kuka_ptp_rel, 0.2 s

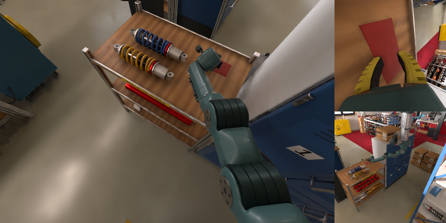R joints 54 52 14 2 -40 -41 -26, 279 -625 868, -4 -66 -75, -5 -75 67, 40. Torso joints 321. Base. Camera 228 -48 1492, 18 -31 -93, -86 -51 0

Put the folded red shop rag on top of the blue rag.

PTP_REL {A1 -0.73, A2 -6.53, A3 11.05, A4 -0.91, A5 8.03, A6 -5.86, A7 -6.71}
